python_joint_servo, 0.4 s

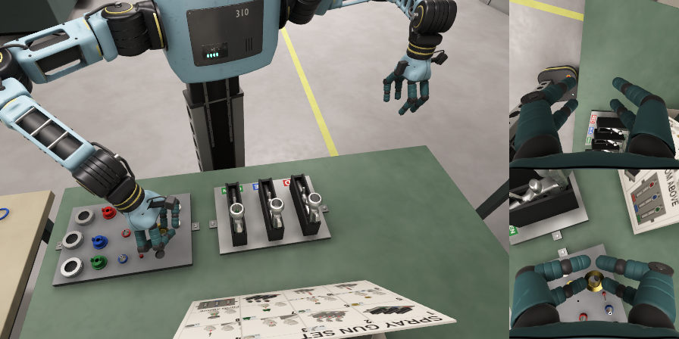R joints 91 78 -108 111 -84 53 -119, 461 -280 101, 22 34 -91, 85 -52 0, 5, tips 18 -11 106, 19 10 104, -19 17 109, -19 -17 109. L joints 61 96 -55 121 -86 89 21, 380 399 216, 9 -1 -100, 99 -9 9, 49, tips 19 33 131, 19 -33 131, -19 -33 131, -19 33 131. Torso joints 771. Base. Camera 830 -237 715, -59 26 -77, 40 92 1
right.servo_j([1.587, 1.356, -1.876, 1.945, -1.473, 0.921, -2.082])
right.gripper.move(0.005)
right.move_thumb(0.018, -0.011, 0.106)
right.move_index(0.019, 0.010, 0.104)
right.move_middle(-0.019, 0.017, 0.109)
right.move_ring(-0.019, -0.017, 0.109)
left.servo_j([1.068, 1.668, -0.955, 2.109, -1.499, 1.560, 0.365])
left.gripper.move(0.049)
left.move_thumb(0.019, 0.033, 0.131)
left.move_index(0.019, -0.033, 0.131)
left.move_middle(-0.019, -0.033, 0.131)
left.move_ring(-0.019, 0.033, 0.131)
torso.move(0.771)
base.move(0.000, 0.000, 0.000)

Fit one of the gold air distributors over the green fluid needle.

right.servo_j([1.749, 1.182, -1.816, 2.022, -1.457, 1.058, -1.791])
right.gripper.move(0.004)
right.move_thumb(0.019, -0.011, 0.106)
right.move_middle(-0.019, 0.008, 0.103)
right.move_ring(-0.019, -0.008, 0.103)
left.servo_j([1.076, 1.669, -0.965, 2.109, -1.501, 1.557, 0.365])
left.move_index(0.019, -0.034, 0.131)
